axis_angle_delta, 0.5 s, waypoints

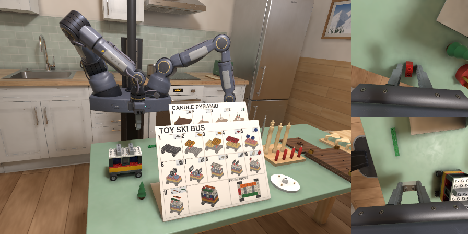R 375 31 911, 0 0 -100, 99 13 0, 30. L 198 566 779, 0 0 -100, 46 -89 0, 33. Base. Camera 1311 12 1298, -92 20 -34, 18 98 6

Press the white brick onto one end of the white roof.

right position: 14.2 0.3 2.6; rotation: 0.02 0.22 -0.97 1.4; gripper: 0.0
left position: 0.0 0.0 -0.1; gripper: 0.0
base: 0.0 0.0 0.0
